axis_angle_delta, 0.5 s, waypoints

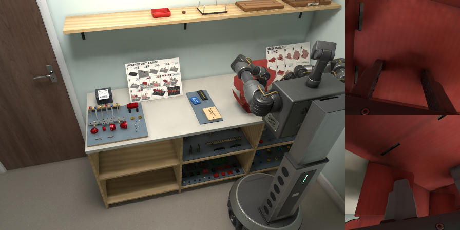R 533 -152 851, 28 57 -77, -90 45 0, 0. L 469 -11 815, 0 0 -100, -2 -100 0, 59. Base. Camera -801 983 2037, 72 -20 -66, -27 -96 0

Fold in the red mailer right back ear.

right position: -0.1 -0.6 -0.2; rotation: 0.15 -0.13 0.98 2.6
left position: 0.0 0.0 -0.9; rotation: -0.69 0.72 0.01 0.4; gripper: 6.0
base: 0.0 0.0 0.0
